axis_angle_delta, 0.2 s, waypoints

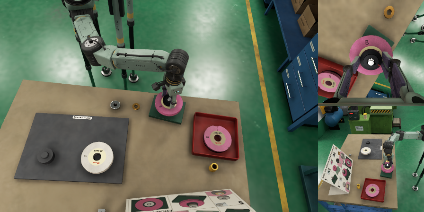R 581 532 108, 0 0 -100, -85 -52 0, 56. Camera 1104 542 951, -49 -5 -87, -22 97 7

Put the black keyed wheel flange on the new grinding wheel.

position: 0.0 0.0 -0.5; rotation: -0.98 -0.10 -0.19 0.2; gripper: 4.7
